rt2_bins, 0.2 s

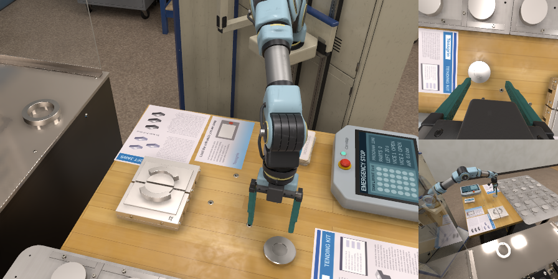R 728 -598 90, 10 -9 -99, -71 -70 0, 80. Camera 1144 -998 847, -64 37 -67, 51 86 -1

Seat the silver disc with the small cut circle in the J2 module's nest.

0 144 136 108 128 128 128 0
